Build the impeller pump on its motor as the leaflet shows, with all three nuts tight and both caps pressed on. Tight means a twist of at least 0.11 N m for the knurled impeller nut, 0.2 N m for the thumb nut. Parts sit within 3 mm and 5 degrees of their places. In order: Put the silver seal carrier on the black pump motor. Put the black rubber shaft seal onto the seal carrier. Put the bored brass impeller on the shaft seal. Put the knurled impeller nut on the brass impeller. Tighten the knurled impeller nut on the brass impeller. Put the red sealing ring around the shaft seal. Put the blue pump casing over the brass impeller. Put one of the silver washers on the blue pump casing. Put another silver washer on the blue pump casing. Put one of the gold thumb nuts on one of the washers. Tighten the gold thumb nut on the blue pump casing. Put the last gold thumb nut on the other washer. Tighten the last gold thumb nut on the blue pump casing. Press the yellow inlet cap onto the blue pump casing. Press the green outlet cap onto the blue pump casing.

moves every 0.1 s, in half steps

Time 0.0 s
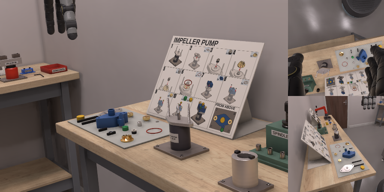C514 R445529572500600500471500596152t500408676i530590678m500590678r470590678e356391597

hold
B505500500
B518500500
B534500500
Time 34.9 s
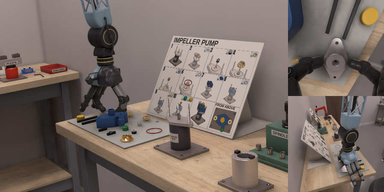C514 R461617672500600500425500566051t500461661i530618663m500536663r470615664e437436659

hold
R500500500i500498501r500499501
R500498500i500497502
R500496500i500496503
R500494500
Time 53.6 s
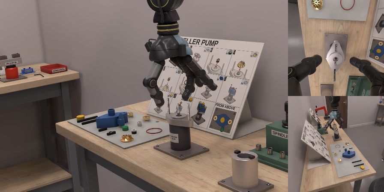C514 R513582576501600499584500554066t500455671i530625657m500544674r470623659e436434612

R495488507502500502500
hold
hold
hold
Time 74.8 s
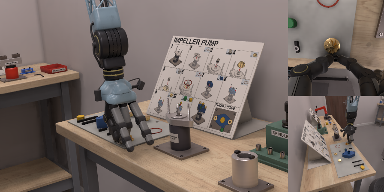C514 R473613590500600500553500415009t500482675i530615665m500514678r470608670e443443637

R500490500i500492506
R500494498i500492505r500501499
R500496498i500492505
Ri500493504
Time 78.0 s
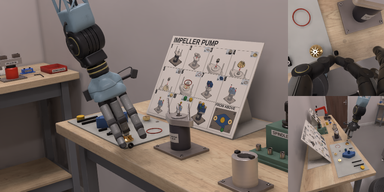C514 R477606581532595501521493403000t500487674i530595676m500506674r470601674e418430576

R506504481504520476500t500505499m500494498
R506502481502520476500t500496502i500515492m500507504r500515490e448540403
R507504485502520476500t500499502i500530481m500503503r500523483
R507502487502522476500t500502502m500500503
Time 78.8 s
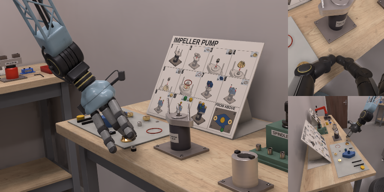C514 R481606573560579488489494401000t500489676i530624657m500508678r470624658e400449543

R507504487501520474500t500510496i500493506m500484493r500493506
R507504485501522474500t500510496i500493506r500490508
R507502485502522476500i500492506m500485493r500491507
R509506487500520476500t500509496i500492506r500492506
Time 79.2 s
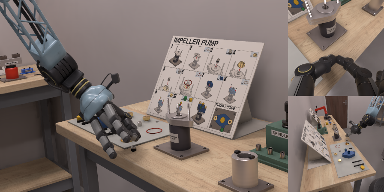C514 R483606570570568479473498404000t500489676i530615665m500507678r470614666e395462532

R507512487497518474500i500492506r500492505
R507520489493516473500i500492505r500492505
R507522491489516473500i500492505r500493504
R507524493489516473500i500493504r500493504
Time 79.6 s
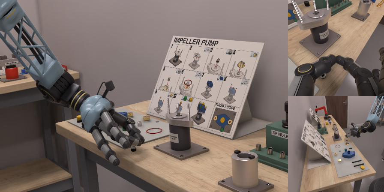C514 R485609568578553467462500408000t500489676i530606671m500507678r470605672e395480527

R507526493487516473500i500493504r500494503
R505524493489514475500r500495503e514598497
R504518496492510483500i500496502r500496502
R502512498493506489500i500497501r500496502
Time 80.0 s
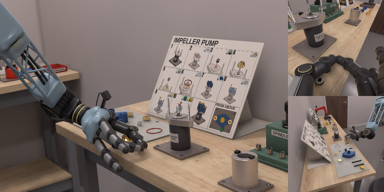C514 R486613566582539458454500411000t500489676i530599675m500507678r470599675e397498526

Rr500498501
Ri500497501r500498501
Ri500497501
R500500500r500499500
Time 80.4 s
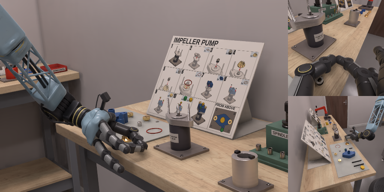C514 R486613566582538457453500412000t500489676i530595676m500507678r470596676e398501526

R500496500502502502500t500507497i500501500m500487494r500501499
R500486504507502509500t500494499i500511494m500502498r500511494
R499474506510502517500t500479500i500517491m500523500r500517490
R499466508513502525500t500474500i500516490m500533500r500516490
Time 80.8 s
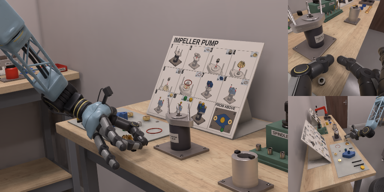C514 R486610567578546458452500412016t500479676i530608669m500519677r470608669e397495526

R499466510517504528500t500474500i500516489m500528501r500516489
R497476512521508528500t500483500i500514489r500513490e495422511
R495488513523512526500r500509492
R497494510523514526500
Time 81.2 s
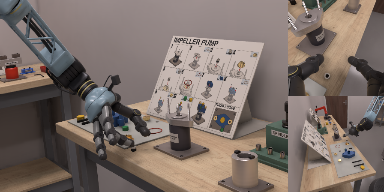C514 R485606569565566461446503416058t500458676i530623658m500540678r470623658e397479528

R501496510523514526500
R499496512523514526500
R497496510523516526500e506454518
R499498508522516524500
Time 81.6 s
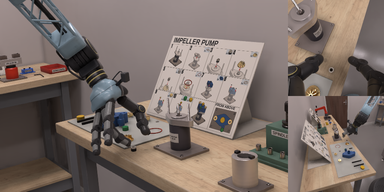C514 R484606571547581467436506423059t500458676i530624657m500540678r470624657e398469532

R499498508522514524500
R499496508523514526500
R497496510523514526500
R497498508522514524500
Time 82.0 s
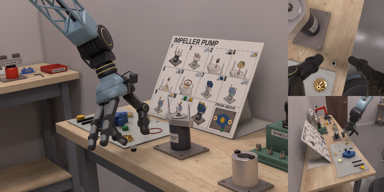C514 R483606574530593476427506432059t500458676i530624657m500540678r470624656e400461536

R499498506522514524500
R499498506524514524500
R499498508525514526500
R499500506523514526500e497530486
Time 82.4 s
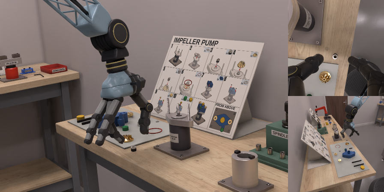C514 R483606576511599490419504441059t500458676i530624657m500540678r470624656e401460537

R499500506520514522500
R496500504516510517500
R498498502511506511500
hold
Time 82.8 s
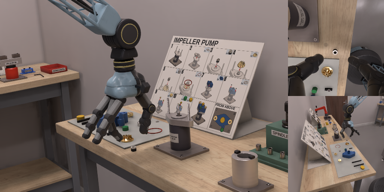C514 R482606577500600500415500447059t500458676i530624657m500540678r470624656e400466534

R500502502
hold
hold
Rt500498501m500502501
Rt500488504m500512503
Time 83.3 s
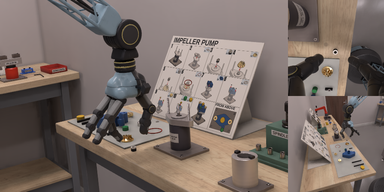C514 R482606577500600500415500447060t500457676i530624657m500540678r470624656e400467534

Rt500471505m500528504
Rt500460501m500536501
Rt500461496m500533498
Rm500524496
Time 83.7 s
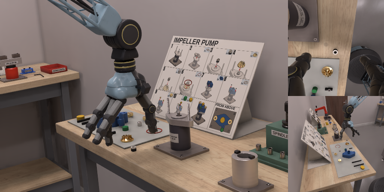C514 R482606577500600500416500446134t500420680i530624657m500577681r470624656e400467534

Rt500488497
Rt500495498
hold
R500500500t500502499m500498499
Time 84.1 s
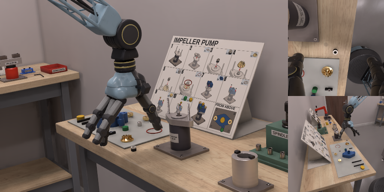C514 R482606577500600500416500446152t500408676i530624657m500590678r470624656e400467534

R500502500t500505500m500494500
R500504500t500508500m500492500
R500506500t500510500m500491500
R502506500t500510499m500490499
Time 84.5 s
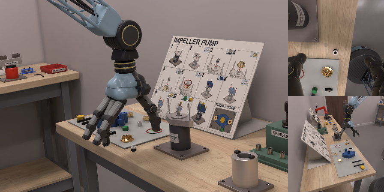C514 R482607577500600500416500446140t500417677i530624657m500581679r470624656e400467534

R502506500t500509499m500490499
R500506500t500507500m500490500
R500506500t500506500m500490500
R500506500t500506500m500489500
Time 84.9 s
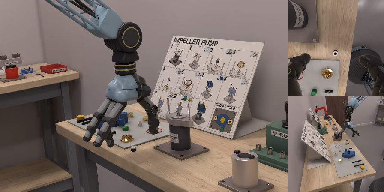C514 R482608577500600500416500446118t500426676i530624657m500568678r470624656e401468534

R500506500t500507500m500489500
R500506500t500508499m500489500
R498506500t500508499m500489500
R498506500t500509500m500488499
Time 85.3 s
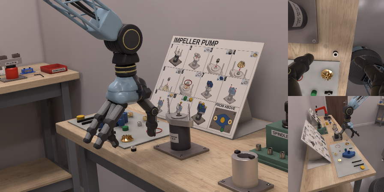C514 R482609577500600500416500446096t500435676i530624657m500554678r470624656e401469534

R500506500t500509500m500488494
R502506500t500509500m500489489
R502506500t500509500m500490485
R500506500t500509500m500490488
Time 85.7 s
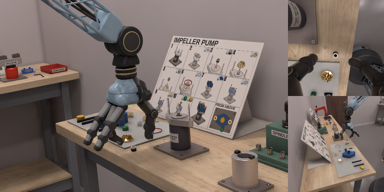C514 R483611577500600500416500447070t500444676i530624657m500538667r470624656e402470534

Rt500510496m500490493
R500502502t500511491m500490498
Rt500511486m500494499
Rt500510486m500495500
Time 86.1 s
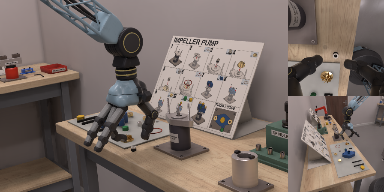C514 R483611577500600500416500446045t500458668i530624657m500526660r470624656e402470534

Rt500509490m500495500
Rt500508495
Rt500507499
Rt500506500
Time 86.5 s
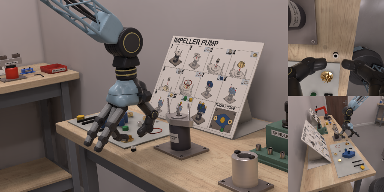C514 R483611577500600500416500446030t500469657i530624657m500522660r470624656e402470534

Rt500506501
R500500500t500505500m500499500
R500504500t500504500
R500508498t500500499m500498500r500500501
